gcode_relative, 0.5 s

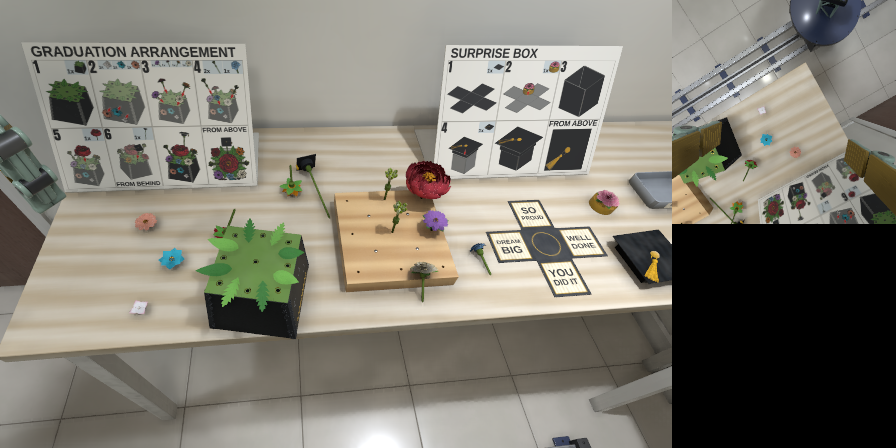R 709 -120 317, 0 0 -100, -11 99 0, 176. Base. Camera 693 -628 671, 50 34 -80, 63 -78 6

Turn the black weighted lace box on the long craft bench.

G91 G1 X70.0 Y-88.2 Z-36.4 A0.2 B-0.1 C8.4 S176.0
